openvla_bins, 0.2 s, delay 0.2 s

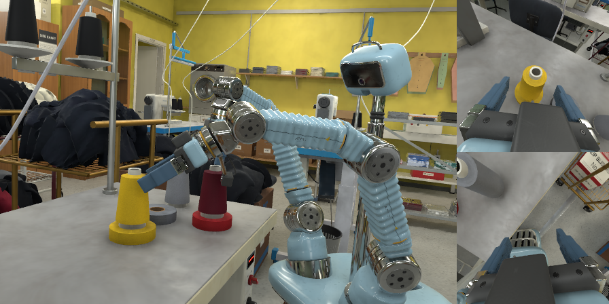R -52 20 1165, -23 97 4, -48 -15 86, 94. L -158 53 760, -86 51 2, -6 -13 99, 94. Camera 1090, 7 -99 -13

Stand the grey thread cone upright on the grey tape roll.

121 128 111 114 113 149 255 137 110 127 128 128 128 255
